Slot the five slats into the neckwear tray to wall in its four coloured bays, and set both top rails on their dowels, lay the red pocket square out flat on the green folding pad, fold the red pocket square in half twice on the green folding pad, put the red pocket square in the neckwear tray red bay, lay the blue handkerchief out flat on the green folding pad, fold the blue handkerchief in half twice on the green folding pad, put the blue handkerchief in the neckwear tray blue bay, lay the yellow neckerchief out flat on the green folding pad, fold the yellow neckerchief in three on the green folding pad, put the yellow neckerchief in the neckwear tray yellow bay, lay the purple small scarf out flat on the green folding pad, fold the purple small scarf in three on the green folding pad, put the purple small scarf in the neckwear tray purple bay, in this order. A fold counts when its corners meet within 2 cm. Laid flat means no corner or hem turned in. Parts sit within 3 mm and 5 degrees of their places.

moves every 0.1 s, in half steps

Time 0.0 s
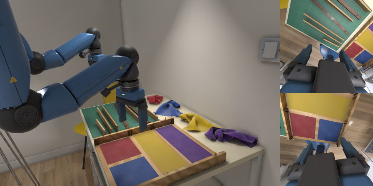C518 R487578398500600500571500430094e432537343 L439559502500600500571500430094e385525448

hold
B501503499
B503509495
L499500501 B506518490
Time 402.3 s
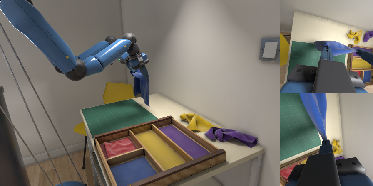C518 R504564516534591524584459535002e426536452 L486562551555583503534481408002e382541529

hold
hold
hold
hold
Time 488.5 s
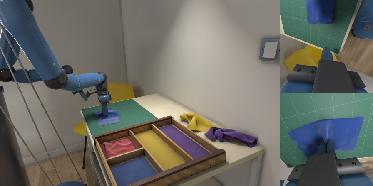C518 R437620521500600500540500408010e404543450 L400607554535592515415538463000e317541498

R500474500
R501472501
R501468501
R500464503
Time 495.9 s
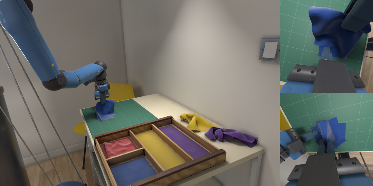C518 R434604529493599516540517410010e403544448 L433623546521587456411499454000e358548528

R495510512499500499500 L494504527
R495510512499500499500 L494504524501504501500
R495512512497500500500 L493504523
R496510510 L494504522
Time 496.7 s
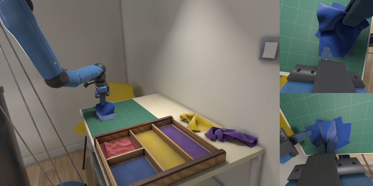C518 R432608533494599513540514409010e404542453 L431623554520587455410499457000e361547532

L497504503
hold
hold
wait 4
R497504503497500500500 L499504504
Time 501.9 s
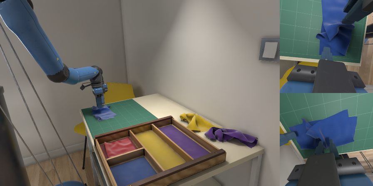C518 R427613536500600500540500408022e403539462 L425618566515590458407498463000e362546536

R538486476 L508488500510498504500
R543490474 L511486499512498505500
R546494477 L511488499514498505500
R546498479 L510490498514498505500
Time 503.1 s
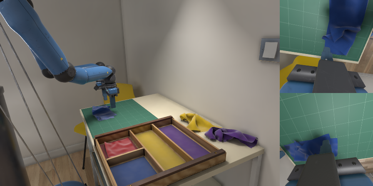C518 R449612527500600499540499408000e411538459 L431613566509598481409500460000e361547530

hold
R500500500
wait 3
R497504497500498500500 L498502496497504500500
R493510496501494501500 L500506492493510499500
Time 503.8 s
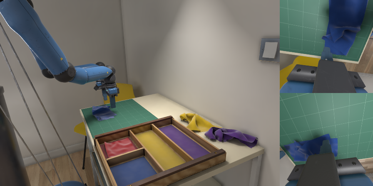C518 R449613527501600499541499409000e411538459 L431613565508598480408500461000e361547531

R487516494501490501500 L502510486491514498500
R485520492500488500500 L503514481489518498500
R485522489500488500500 L503516479487522496500
R487522491500488500500 L500516479486522495500
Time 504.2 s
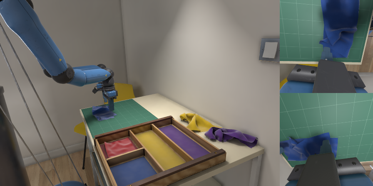C518 R446617526500600500548500412000e410539457 L431616562507595471404499474000e363547532

R488518495500492500500 L500516479487520496500
R493516496500494500500 L502516483490516496500
R497514497 L502514486494510497500
R499512499 L501512487497506500500
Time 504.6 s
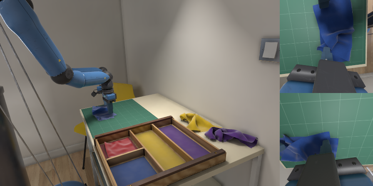C518 R445621525500600500552500415000e409540457 L431619558505593463401500485000e365546534

R500510500 L504510490
R500508500 L504508493
R500506500 L501506496
R500504500 L500504497
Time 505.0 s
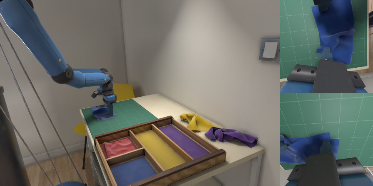C518 R445623525500600500552500415000e409539457 L432621556504593463401499487000e366546534

L500502497
R500500500
L500500500
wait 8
R499500499 L500500500
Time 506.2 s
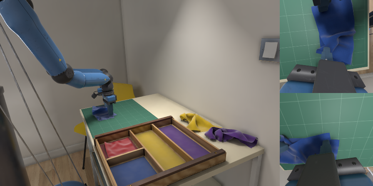C518 R445623525500600500552500415000e409539458 L432622556504593463401499487000e366546534

R499502499 L500502500
L500502500
R500502500 L500502500
R500504500 L500502500
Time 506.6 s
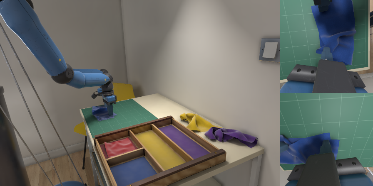C518 R445624524500600500552500415000e409539458 L432622556504593463401499487000e366546534

L500502500
R500502500 L500502500
hold
hold
hold
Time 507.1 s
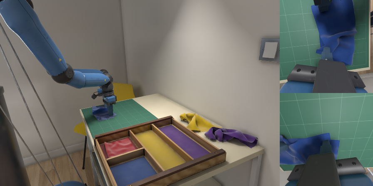C518 R445624524500600500552500415000e409539458 L432623556504593463401499487000e367546534

L499500501500498500500
R500502497500502500500 L497502503500496500500
R500502494500506500500 L496504504500494500500
R500502492500506500500 L492504506500494500500
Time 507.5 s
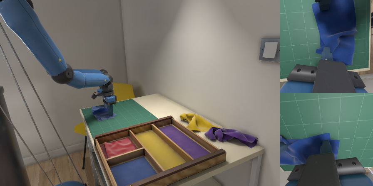C518 R445624524500600500551500414000e409539457 L432623556506593463401500484000e366546534

R498502490500506500500 L490504508500494500500
R498504490500508500500 L492502509500492500500
R498504490500508500500 L492502509500492500500
R498504490499508501500 L492504509500492500500
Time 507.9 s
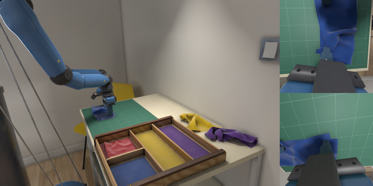C518 R444624523500600500547500412000e408541455 L430623558508593463402500479000e365546534

R498504490499508501500 L490504508500492500500
R497504489500508500500 L490502508500492500500
R497504489500508500500 L490502508499492501500
R497504489499508501500 L492504509499492501500
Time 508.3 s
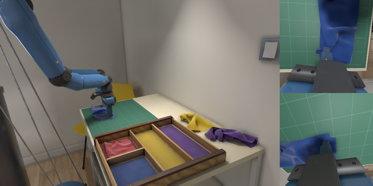C518 R444624521500600501541501409000e408541453 L429623560510592463404500474000e363546533

R497504489499508501500 L490502508501492501500
R495504490499508501500 L490502508501492501500
R494504489499508501500 L490504508500492500500
R495504487499508499500 L490502508500494500500
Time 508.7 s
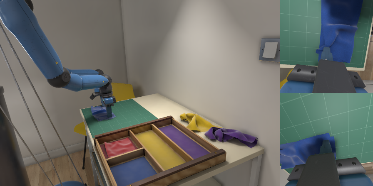C518 R443624519500600501535501406000e407542452 L427623562513592464406500467000e361547533

R497504489499506499500 L490502505500494500500
R495504493499506501500 L493504505500494500500
R497504494 L493502505
R497504494499504501500 L494502503500498503500
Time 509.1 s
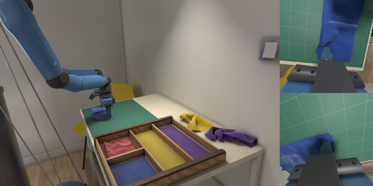C518 R443624518500600500531500405000e406543450 L425623563514592464407500464000e360547532

hold
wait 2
L499504501
R498502496
L500502500
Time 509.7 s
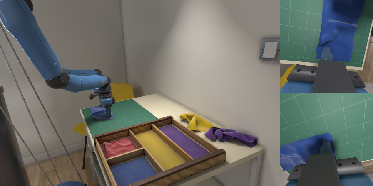C518 R443624517500600500530500405000e406543450 L425623563514592464407499463000e360547533

hold
hold
hold
R500504500500500500500 L499502501
R499502499 L496502504500498500500
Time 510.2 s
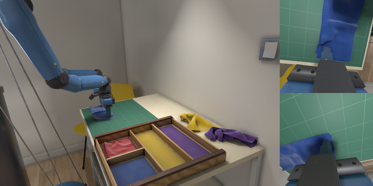C518 R443624517500600500530500405000e406543450 L425623563513593465407499463000e360547533

R499502499500502500500 L495502506
R499504499 L493502507500498500500
R497504497500502500500 L492502509500498500500
L493504510500498500500
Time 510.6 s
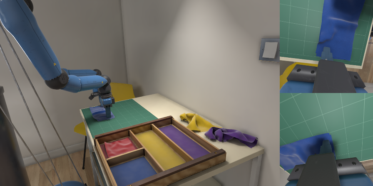C518 R442624517500600501529501404000e406543449 L424623565515592465408500461000e360547533

R496502496499502501500 L493504510500498500500
R496502496499504501500 L492502509501498501500
R497504497 L495502506501498501500
L496502504
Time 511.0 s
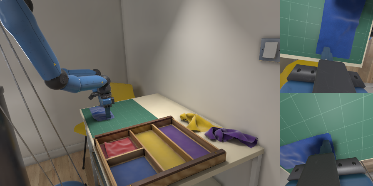C518 R442624517500600500527500404000e405543449 L423623567515593465408500460000e359547533

L497504503
hold
L500502500
hold
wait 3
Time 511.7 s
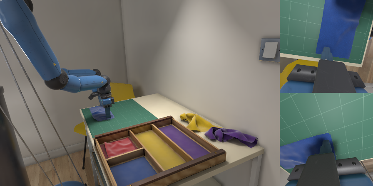C518 R442624517500600500527500404000e405543449 L422623567515593465408500460000e359547533

R499496499 L500496500
R497488500 L500488500
R494480503 L500480503
R490476505500498500540 L505476507503500500500
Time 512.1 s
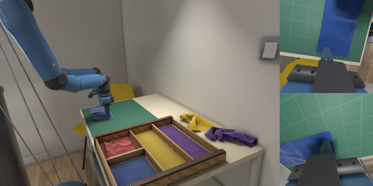C518 R441621517500600500527500404000e405544448 L423620568515593466408500460000e359547533

R479476511500496500540 L512476516506500500500
R467478521500496500540 L521476527507500501500
R459482527500494500540 L529480537511498502500
R452484532500492500540 L532482545514498502500
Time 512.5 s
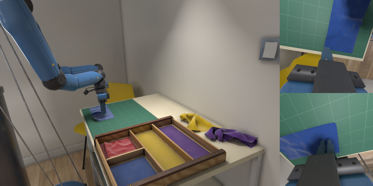C518 R433617522500600500531500405017e403544449 L428615574514595473409502459000e362546535

R449488532500492500540 L533482547514500502500
R448492531500492500540 L535482548514500502500
R446498529500492500539 L533482547514500502500
R449504529500492500500 L533482544514500502500
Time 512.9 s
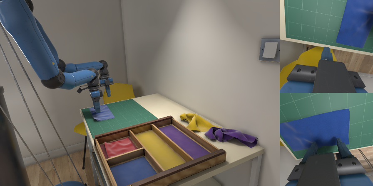C518 R422616529501600500537500407075e400543453 L435611585512598483409505460000e369544540

R455508526499492501500 L529484540514498502500
R461506522499494501500 L524486536513498501500
R471504517500496500500 L520490526508500500500
R479504511501496501500 L514492518506500500500
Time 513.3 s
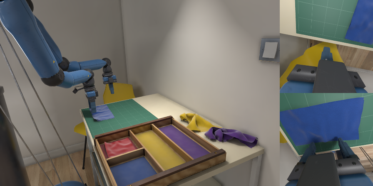C518 R414617533500600499541499409078e398541457 L440609591512599491409507460000e374541544

R487502505
L501498501501500501500
hold
hold
hold
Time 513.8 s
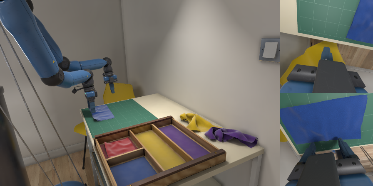C518 R413617534500600500542500409078e398541457 L441608592511599492409507459000e375541545

hold
hold
R500504500
R500508500501502499500
R500512500500504497500
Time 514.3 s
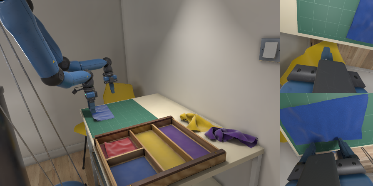C518 R413618534500600500541500409078e398541457 L441608592511599492409507459000e375541545

R500518500499504499500
R501520501500504500500
R500518500500506500500
R500512500
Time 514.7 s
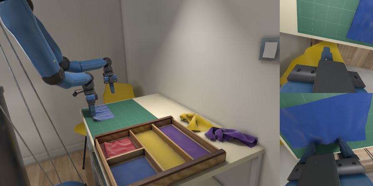C518 R413623534501600499537499407078e398541459 L441609592511599492409507459000e374541545

R500508500
hold
hold
R500500500
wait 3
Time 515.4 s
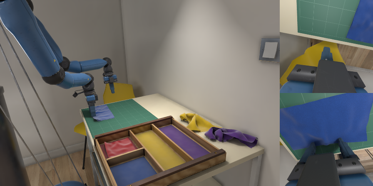C518 R413624534501600499537499407078e398540460 L441609592511599492409507459000e374541545

R500502500
R500506500
R499506499
R499506499
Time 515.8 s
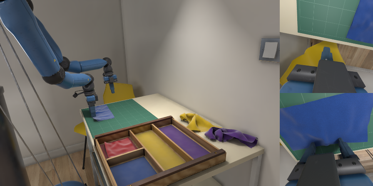C518 R413624534501600500537499407078e398540460 L441608592511599492409507460000e375541545

hold
R500508497500500500500
hold
R499506499
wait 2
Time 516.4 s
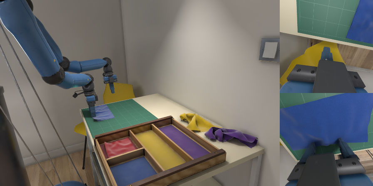C518 R413624534501600500537500407078e398540460 L441608592511599492409507460000e375541545

hold
hold
R500506497500500500494
hold
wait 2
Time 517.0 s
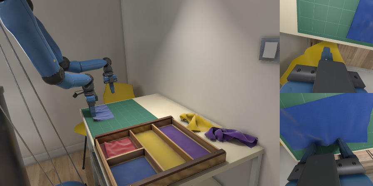C518 R413624534501600500537500407075e398540460 L441608592511599492409507459000e374541545

hold
hold
R499506499499500501493
hold
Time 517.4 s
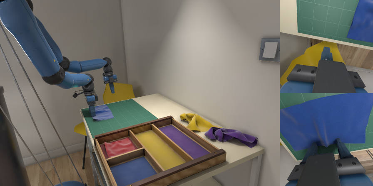C518 R413624534501600500537500407065e398540460 L441608592511599492409507460000e375541545

hold
hold
R500508497500500500494
hold
R500506497500500500493
